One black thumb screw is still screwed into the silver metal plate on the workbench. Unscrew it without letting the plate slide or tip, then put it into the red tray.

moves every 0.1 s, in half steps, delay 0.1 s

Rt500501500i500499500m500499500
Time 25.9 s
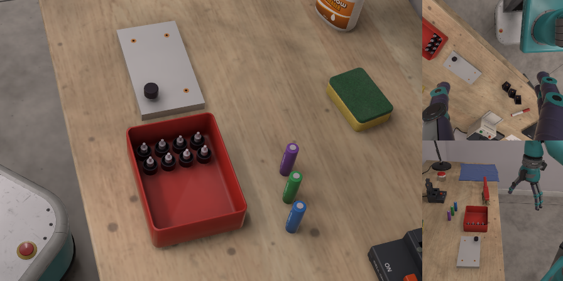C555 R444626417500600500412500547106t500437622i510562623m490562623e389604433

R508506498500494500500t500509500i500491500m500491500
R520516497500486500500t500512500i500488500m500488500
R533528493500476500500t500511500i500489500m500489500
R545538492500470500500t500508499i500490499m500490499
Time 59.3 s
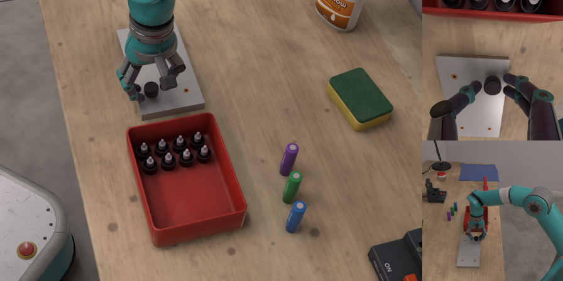C555 R491703408500600500402500482027t500479622i510520623m490520623e431624423

R500498500500608500500
R500500500500570500500
hold
hold
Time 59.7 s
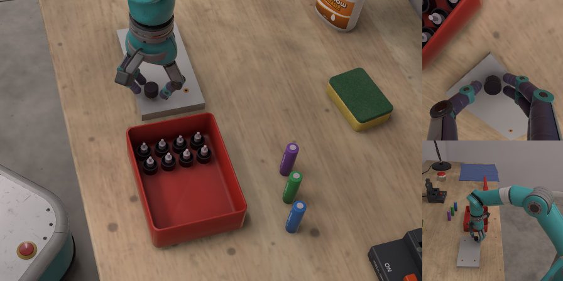C555 R491703408500600500409500541027t500479622i510520623m490520623e431624423

R500500500500500500500
hold
Rt500505500i500496500m500496500
R500500500500498500500i500495500m500495500
R500500500500494500500t500505500i500495500m500495500
R500500500500484500500t500506500i500495500m500495500
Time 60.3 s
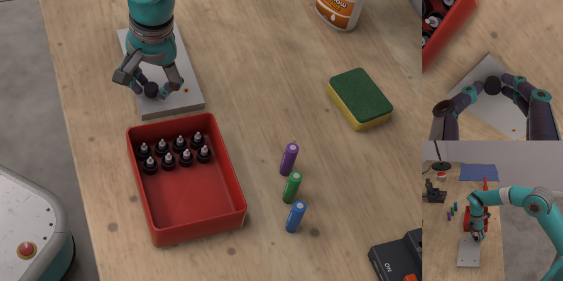C555 R491703408500600500409500541019t500483623i510516623m490516623e431624423

R500500500500468500500t500501500i500495500m500495500
R499500502500434500500i500495500m500495500
R499500502500404500500t500504498i500499499m500499499
R500500500500388500500t500509497i500497498m500497498
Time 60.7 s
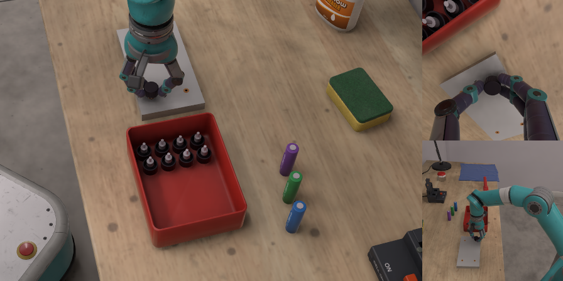C555 R491703408500600500400500498016t500482623i510513624m490513624e431624423

R502500499500386500500t500511496i500496498m500497498
R500500500500384500500
R498498501498384501500t500508497
R498498501500384500500i500495498m500495498
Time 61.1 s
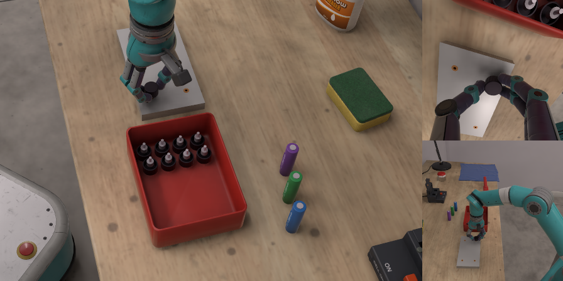C555 R491703408500600500434500425015t500485622i510514623m490513623e431624423

R500498500500384500500
R499500498500386500500
R500500500500386500500
R500498500500386500500
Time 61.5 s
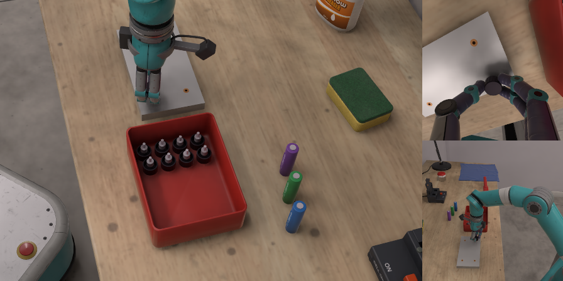C555 R491703408500600500500500400014t500485622i510513623m490513623e431624423

R500498500500384500500
R500500500500384500500
R500500500500386500500
R500498500500386500500
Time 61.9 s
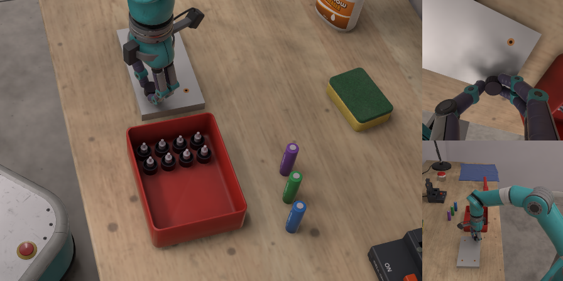C555 R491703408500600500580500441014t500485622i510513623m490513623e431624423

R502498499500384500500
R502500499500384500500
R500500500500384500500
R500498500501386502500
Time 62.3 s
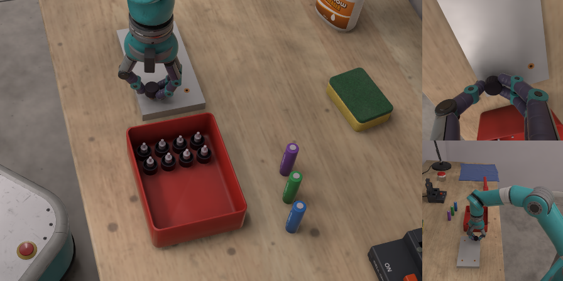C555 R491703408501600500598499520014t500485622i510513623m490513623e431624423

R500500500501386502500
R501500502500384500500
R499498502500384500500
R499500502498384501500
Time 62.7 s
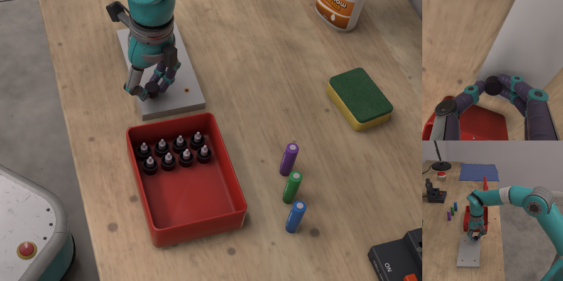C555 R491703408500600500552500585014t500485622i510513623m490513623e431624423

R501500502500384500500
R500498500500386500500
R500500500500386500500
R500500500500384500500
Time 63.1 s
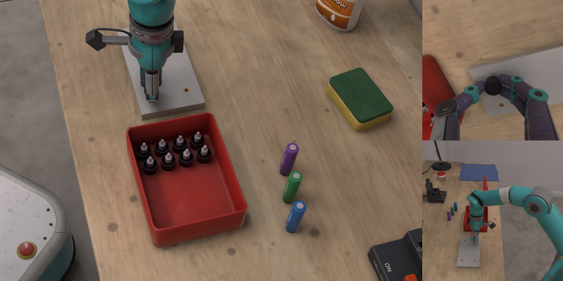C555 R491703408500600500482500598014t500485622i510513623m490513623e431624423

R498500501500392500500
R498500501500430500500
hold
hold
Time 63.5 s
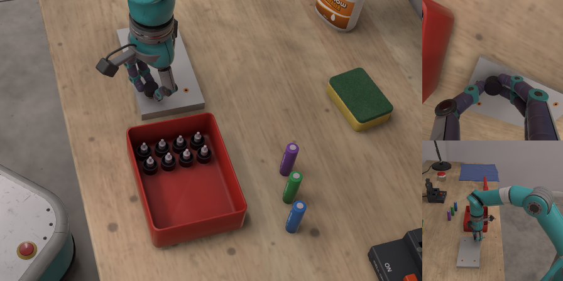C555 R491703408500600500428500570014t500485622i510513623m490513622e431624423

hold
R500498500498502501500t500504499i500497500m500498500
R500498500500506500500t500501500i500499500m500499500
R500500500500516500500t500498500i500501500m500501500
R500500500500532500500t500497500i500503500m500503500
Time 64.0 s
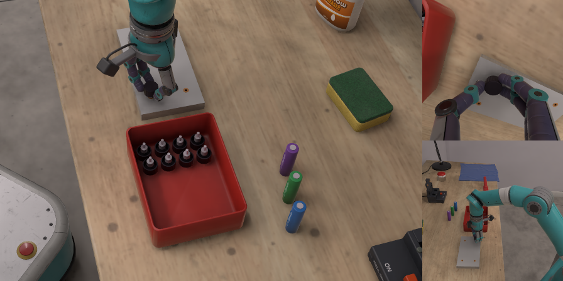C555 R491703408500600500430500572016t500484623i510514623m490514623e431624423

R500500500500566500500t500496500i500504500m500504500
R500500500500596500500i500504500m500504500
R500500500500612500500i500503500
R500500500500614500500i500503500m500502500
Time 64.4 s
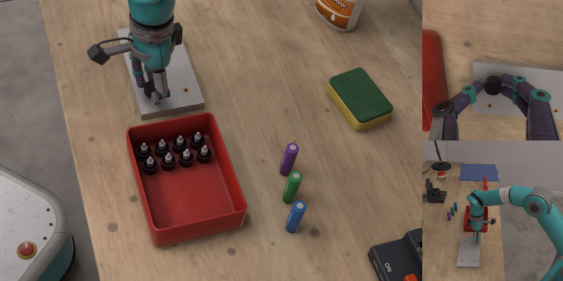C555 R491703408500600500466500594023t500480623i510517623m490517623e431624423

R500500500500616500500m500502500
R500500500500616500500
R500500500500616500500
R500500500500614500500
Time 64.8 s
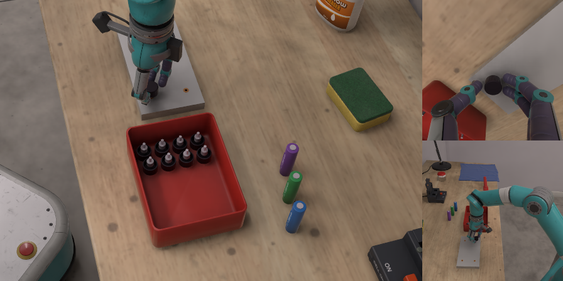C555 R491703408500600500547500588026t500480623i510520623m490520623e431624423

R500500500500616500500
R500500500499616498500
R500500500499614498500
R501498502500614500500
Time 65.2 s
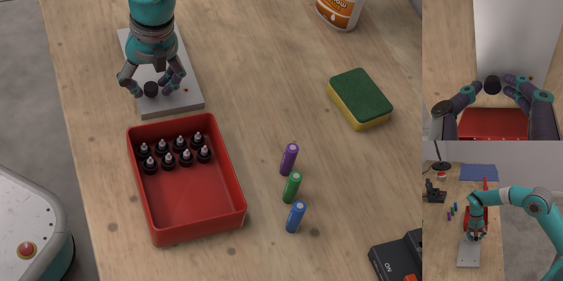C555 R491703408500600500597500525026t500480623i510520623m490520623e431624423

R500498500500616500500
R500500500500616500500
R498500501500614500500
R500500500500616500500
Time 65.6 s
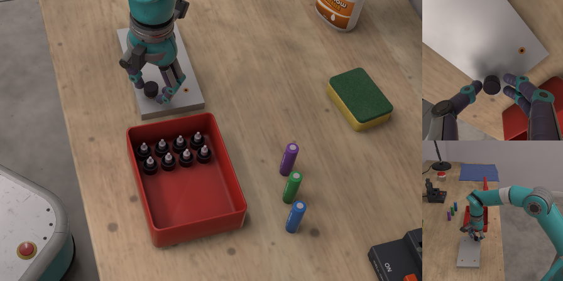C555 R491703408500600500584500446026t500480623i510520623m490520623e431624423

R500500500499616498500
R500500500499614498500
R500500500500614500500
R500500500500616500500
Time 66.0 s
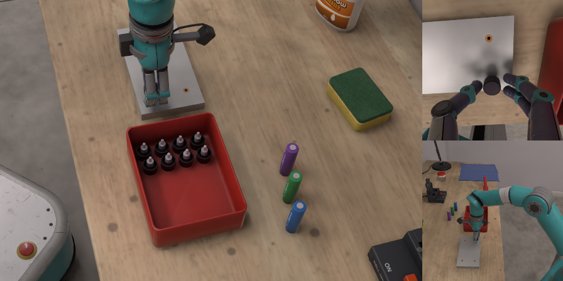C555 R491703408500600500507500400026t500480623i510520623m490520623e431624423

R500500500500616500500
R500500500499616498500
R500500500500616500500
R501500502500616500500
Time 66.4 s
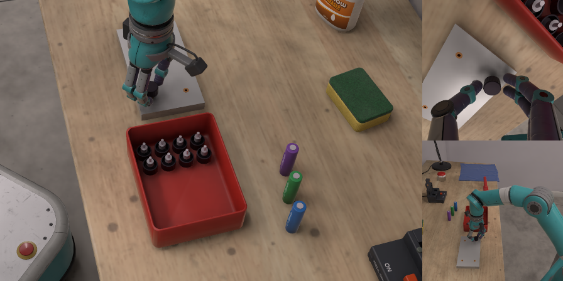C555 R491703408500600500438500421026t500480623i510520623m490520623e431624423

R500500500500614500500
R500500500500614500500
R500498500500616500500
R500500500500608500500
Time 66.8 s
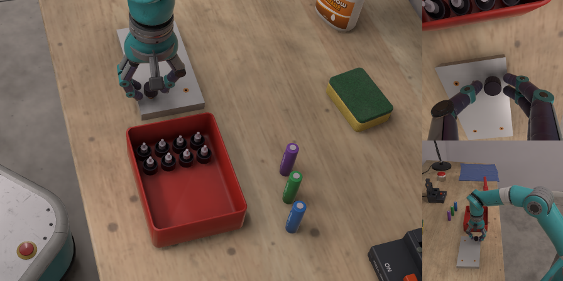C555 R491703408500600500400500492026t500480623i510520623m490520623e431624423

R500500500500570500500
hold
R500500500500504500500
hold
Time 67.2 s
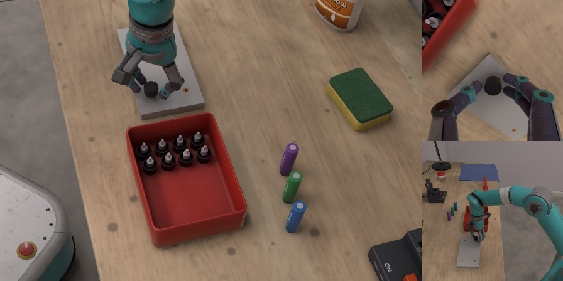C555 R491703408500600500410500543026t500480623i510520623m490520623e431624423

Rt500505500i500496500m500496500
R500500500500498500500t500506500i500495500m500495500
R500500500500494500500t500506499i500495500
R500500500500484500500i500495500m500495500
R501500502500468500500t500501499i500495500m500495500
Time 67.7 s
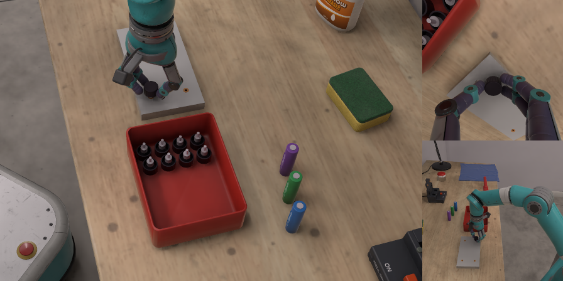C555 R491703408500600500407500538017t500484623i510515623m490516623e431624423

R501500502500434500500i500495500m500499500
R500500500500404500500t500502500i500499500m500499500
R500500500500388500500t500506498i500497499m500497499
R500500500500384500500t500509497i500496498m500495498
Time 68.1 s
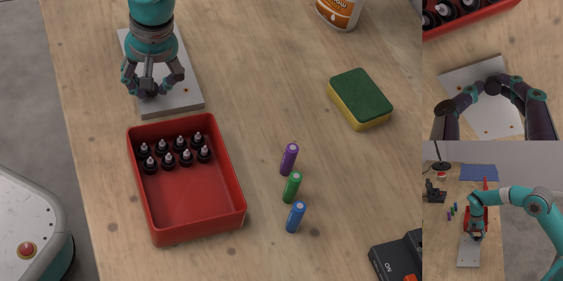C555 R491703408500600500401500489016t500483623i510513624m490515623e431624423

R500500500500384500500i500495498
R498498501500386500500m500495498
R498498501500386500500
R500498500500384500500
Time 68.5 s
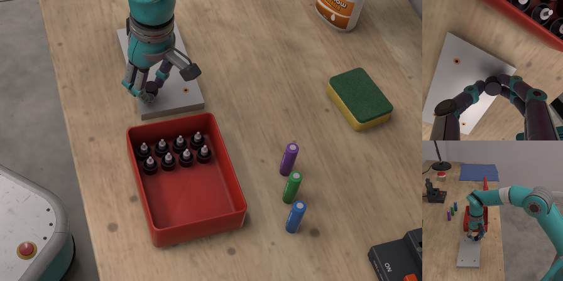C555 R491703408500600500450500413015t500484622i510513623m490514623e431624423

R500500500500384500500
R500500500500384500500
R499498498500384500500
R499498498500384500500
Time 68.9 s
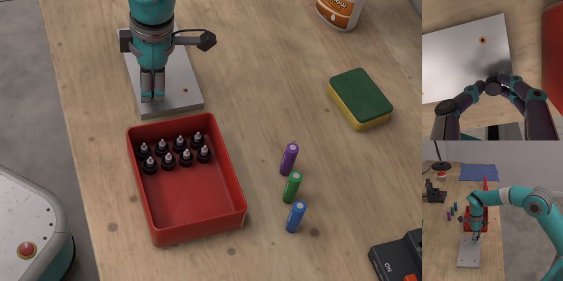C555 R491703408500600500521500402015t500484622i510513623m490514623e431624423

R499500498500386500500
R500500500500386500500
R500498500500384500500
R502498499500384500500
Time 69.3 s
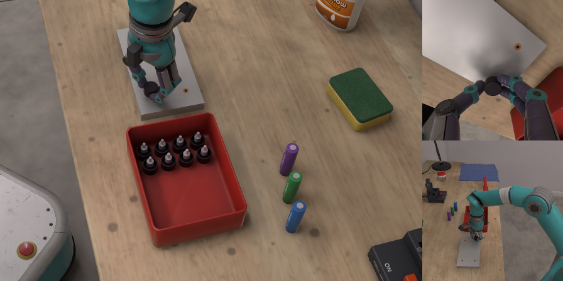C555 R491703408500600500586500449015t500484622i510513623m490514623e431624423

R501500498500386500500
R500500500500384500500
R500500500500384500500
R500500500501384502500
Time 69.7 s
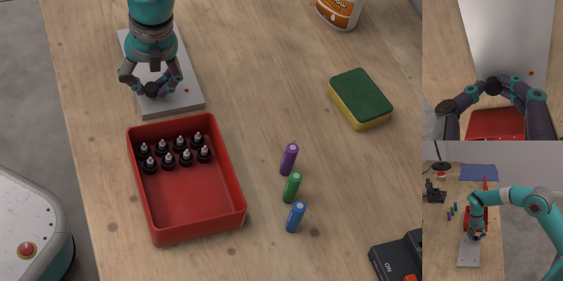C555 R491703408501600500592500539014t500484622i510513623m490514623e431624423

R500500500501384502500
R500500500500384500500
R500498500500384500500
R501500502500386500500
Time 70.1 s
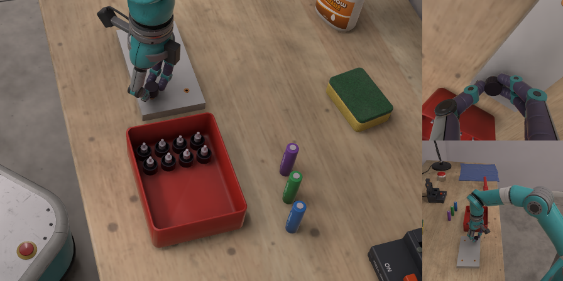C555 R491703408500600500543500590014t500484622i510513623m490514623e431624423

R501500502500384500500
R501500502500384500500
R501500502498384501500
R501500502500394500500
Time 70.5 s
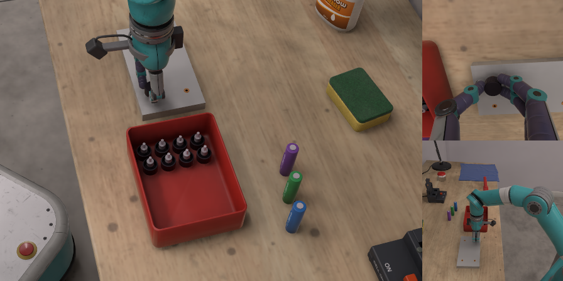C555 R491703408500600500462500593014t500484622i510513623m490514623e431624423

R499500502500430500500
hold
hold
hold
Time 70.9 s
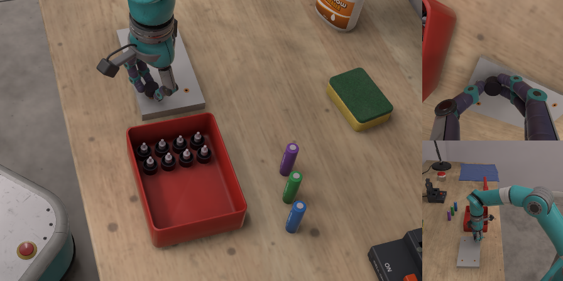C555 R491703408500600500428500569014t500484622i510513623m490514623e431624423

Rm500496499
R501500502500502500500t500504499i500498499m500498499
R501500502500506500500t500499500i500501500m500501500
R499500502500518500500t500498500i500502500m500502500
R499500502500534500500t500497500i500503500m500503500
R500500500500566500500t500497500i500504500m500504500
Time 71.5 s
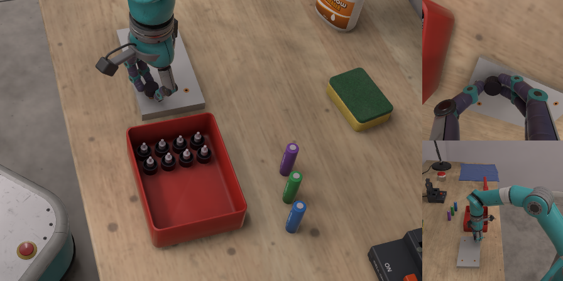C555 R491703408500600500434500575018t500482623i510514623m490515623e431624423

R500500500500596500500t500497500i500504500m500504500
R500500500500612500500i500504500
R500498500500614500500i500503500
R500498500500616500500m500501500
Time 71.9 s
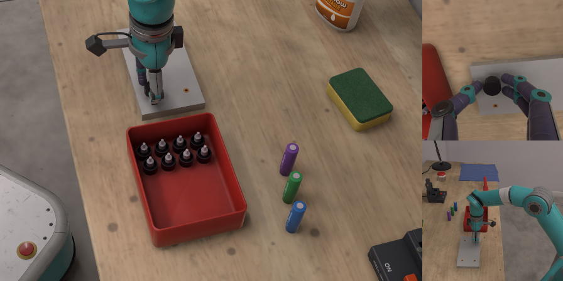C555 R491703408500600500486500599025t500479623i510518623m490519623e431624423

R500500500500614500500
R500500500500614500500i500501500
R500500500499616498500
R500500500499616498500
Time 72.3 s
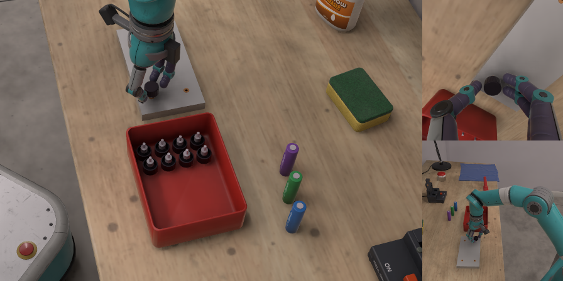C555 R491703408500600500571500570027t500479623i510520623m490520623e431624423

R500500500502616499500
R500500500502616499500
R500500500500614500500
R500500500500616500500
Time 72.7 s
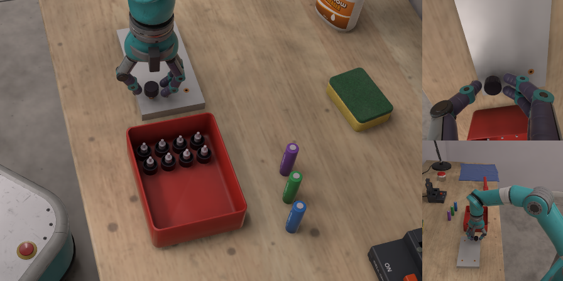C555 R491703408500600500600500505027t500479623i510520623m490520623e431624423

R500500500500616500500
R500500500500616500500
R500500500500614500500
R500500500499614498500
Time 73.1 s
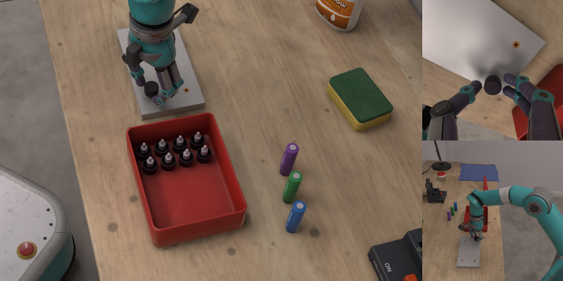C555 R491703408500600500571500429027t500479623i510520623m490520623e431624423

R500500500499616498500
R500500500500616500500
R500500500500616500500
R500500500500614500500
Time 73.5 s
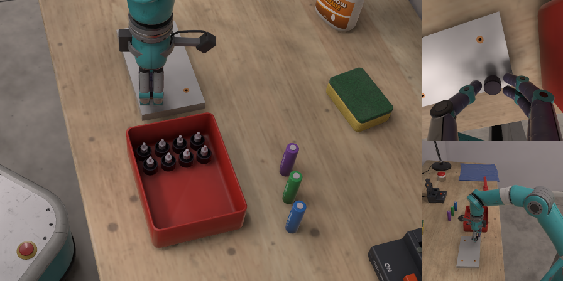C555 R491703408500600500496500400027t500479623i510520623m490520623e431624423

R500498500500614500500
R500500500500616500500
R500500500500616500500
R500500500500616500500
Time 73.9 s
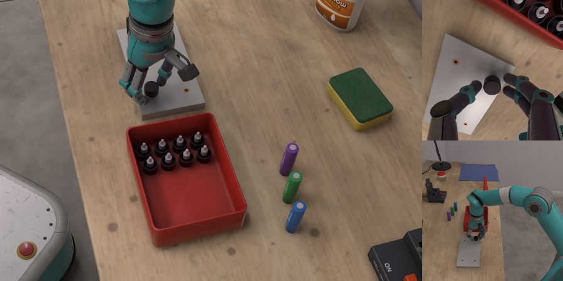C555 R491703408500600500424500436027t500479623i510520623m490520623e431624423

R500500500500616500500
R500500500500614500500
R501500502500608500500
R500500500500568500500
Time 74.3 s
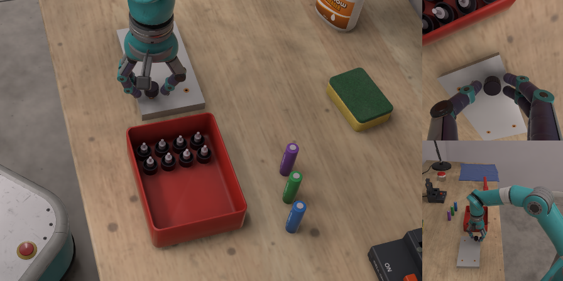C555 R491703408500600500403500523027t500479623i510520623m490520623e431624423

R500500500500528500500
hold
hold
R500500500500496500500t500505500i500496500m500496500
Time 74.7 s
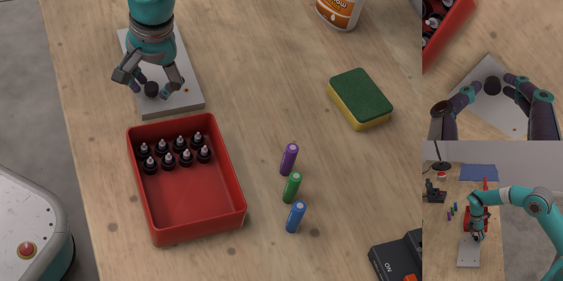C555 R491703408500600500410500543027t500479623i510520623m490520623e431624423

R500500500500492500500t500506500i500495500
R500500500500484500500t500506500i500495500m500496500
R500500500500468500500i500495500m500496500
R500500500500434500500t500500499i500495500m500496500
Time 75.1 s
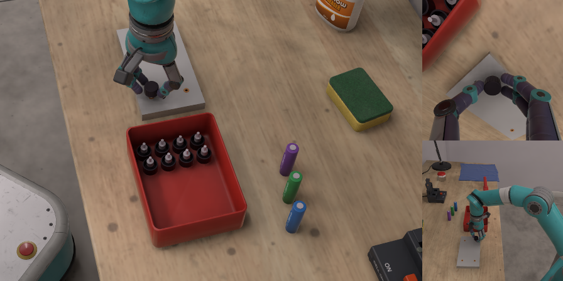C555 R491703408500600500407500538019t500483623i510516623m490516623e431624423

R499500502500404500500t500500499i500495500m500496500
R499500502500388500500i500495500m500501500
R500500500500386500500t500505499i500498499m500499500
R500500500500384500500t500509498i500497498m500497499
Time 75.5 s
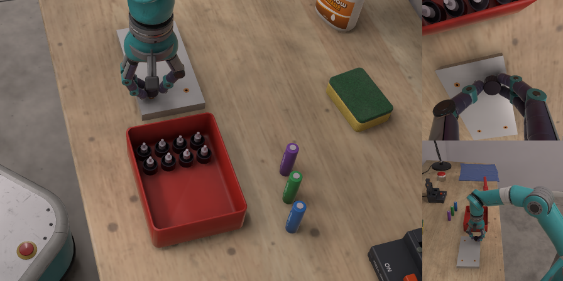C555 R491703408500600500405500468017t500482622i510512624m490514623e431624423

R500500500500384500500t500510497i500495497m500495498
R500500500500384500500
R500498500500384500500i500494498
R500498500500384500500
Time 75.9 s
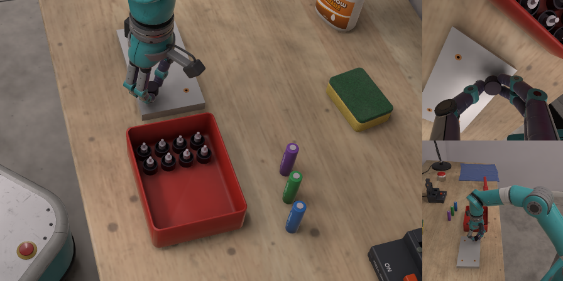C555 R491703408500600500450500413014t500484622i510513623m490513623e431624423

R500500500500384500500
R500500500500386500500
R500498500500384500500
R500498500500384500500
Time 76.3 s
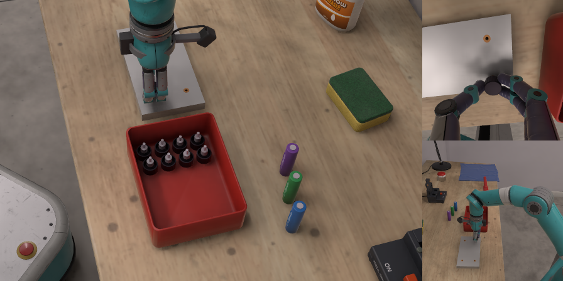C555 R491703408500600500540500408014t500484622i510513623m490513623e431624423

R500500500500386500500
R500500500500384500500
R500500500500384500500
R500498500500384500500
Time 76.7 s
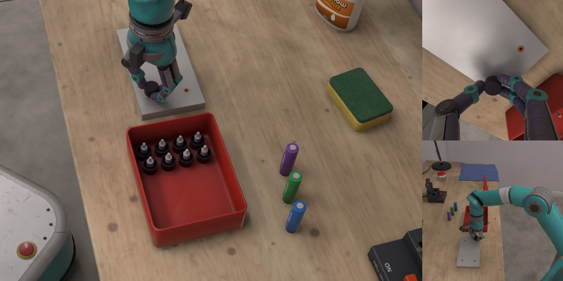C555 R491703408500600500595500468014t500484622i510513623m490513623e431624423

R500498500500386500500
R500500500500386500500
R500500500500384500500
R500500500500384500500
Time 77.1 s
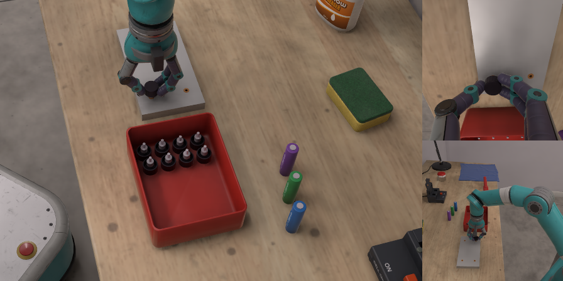C555 R491703408500600500588500548014t500484622i510513623m490513623e431624423

R500500500498384501500
R500500500498384501500
R500500500501384502500
R500500500501384502500
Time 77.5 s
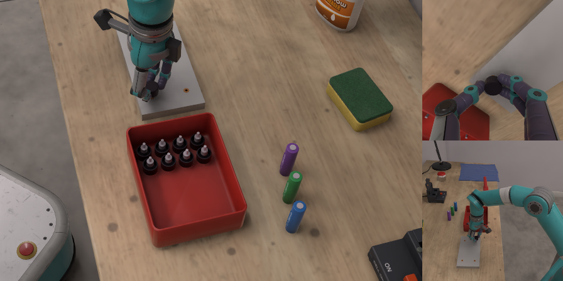C555 R491703408500600500523500597014t500484622i510513623m490513623e431624423

R500500500500386500500
R501498502500386500500
R500498500500392500500
R498500501500430500500
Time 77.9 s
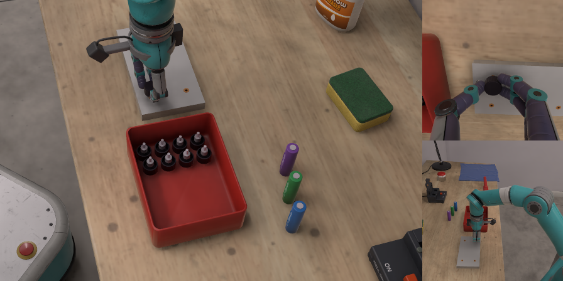C555 R491703408500600500445500583014t500484622i510513623m490513623e431624423

hold
R500500500500496500500
hold
hold
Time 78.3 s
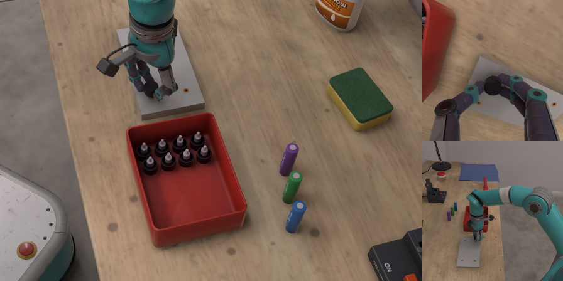C555 R491703408500600500428500570014t500484622i510513623m490513623e431624423

Rt500505498i500495498m500497499
R500500500500506500500t500502500i500498500m500499500
R500500500500516500500t500499500i500501500m500501500
R500500500500532500500t500498500i500502500m500502500
R500500500500566500500t500497500i500504500m500503500
